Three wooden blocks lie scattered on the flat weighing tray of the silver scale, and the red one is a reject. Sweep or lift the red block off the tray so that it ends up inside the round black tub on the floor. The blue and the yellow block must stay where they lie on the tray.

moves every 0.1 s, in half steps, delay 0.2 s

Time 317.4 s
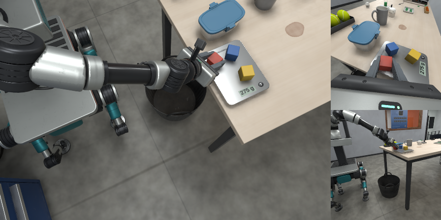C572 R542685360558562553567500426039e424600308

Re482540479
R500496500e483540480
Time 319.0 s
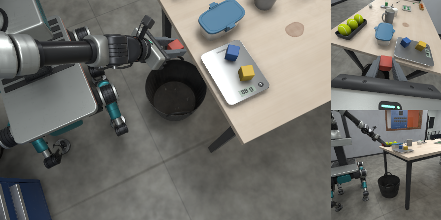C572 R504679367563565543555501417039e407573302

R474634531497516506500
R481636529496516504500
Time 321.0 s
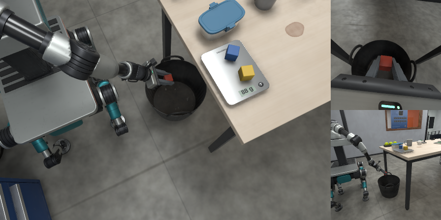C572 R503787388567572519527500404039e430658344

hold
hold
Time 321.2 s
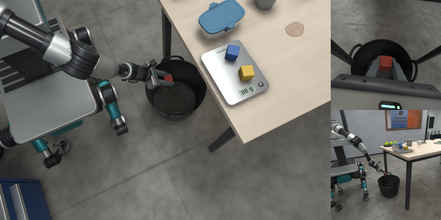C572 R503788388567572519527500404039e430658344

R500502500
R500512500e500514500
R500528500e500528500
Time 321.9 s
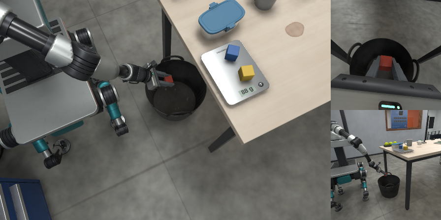C572 R503794388567572519527500404039e430665345

R500552500e499554501
R500548500e501548499
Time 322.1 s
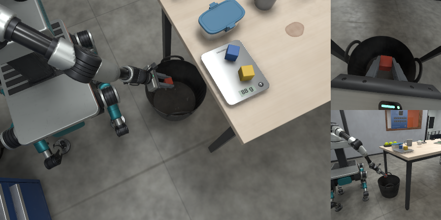C572 R503799388567572519527500404039e429670345

R500550500e501550501
R500550500e501550499
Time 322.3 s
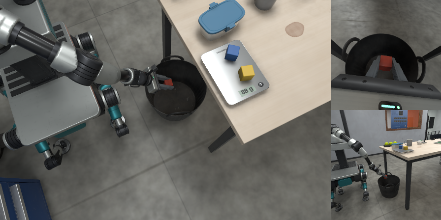C572 R503804388567572519527500404039e429674345

R500550500e501552499
R500552500e501552499
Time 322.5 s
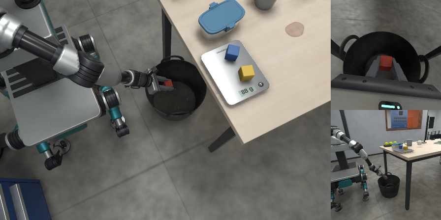C572 R503808388567572519527500404039e429679345

R500552500e501552499
R500548500e504548499
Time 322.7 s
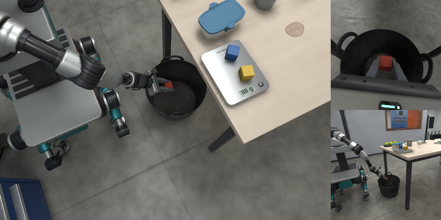C572 R503812388567572519527500404039e429683345

R500534500e507536496
R500518500
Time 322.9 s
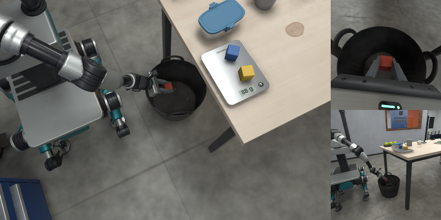C572 R503816388567572519527500404039e429687345

hold
R500502500
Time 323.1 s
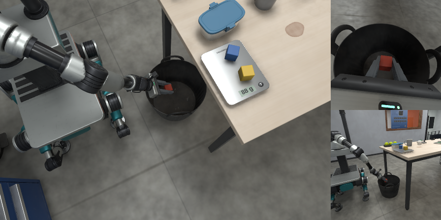C572 R503819388567572519527500404039e430690344

hold
hold
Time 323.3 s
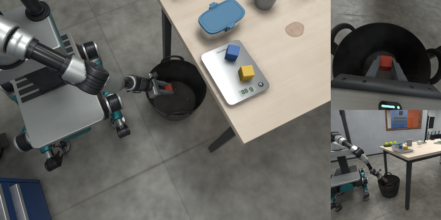C572 R503819388567572519527500404039e430690344

R500500500500502500540
R500500500500502500540
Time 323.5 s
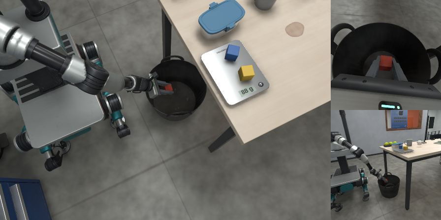C572 R503819388567572519527500404039e430690344

R500500500500500500533
hold
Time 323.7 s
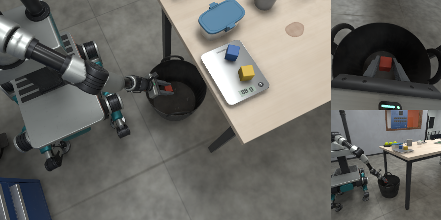C572 R503819388567572518527500404069e430690344

hold
R500482500
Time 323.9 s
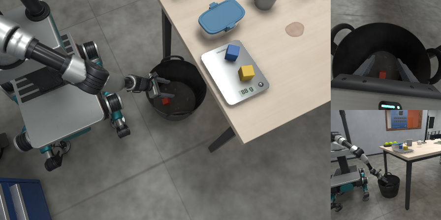C572 R503819388567572518527500404080e430690344

R497450500
R492412497
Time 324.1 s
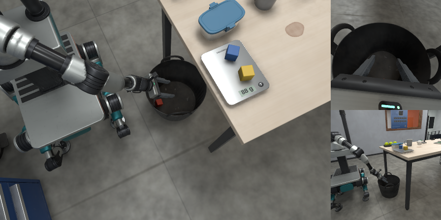C572 R503818388567572519527500404080e430689344

R483386497e540390455
R475380494e536384457
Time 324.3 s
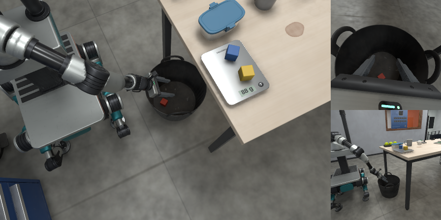C572 R502810388567572519527500404080e433683341

R469388497e526392461
R473418495e515422472
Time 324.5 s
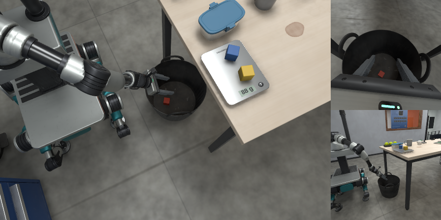C572 R501802388567572519527500404080e436673337

R483454497
hold
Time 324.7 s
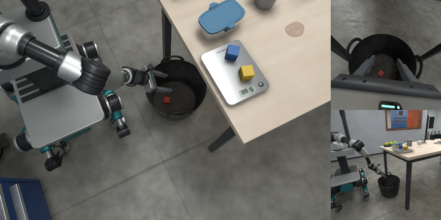C572 R498794387567572518527500404080e438665334

hold
hold
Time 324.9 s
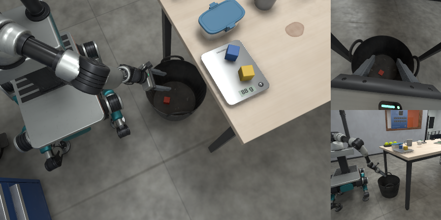C572 R497792387567572519527500404080e438663333

hold
hold
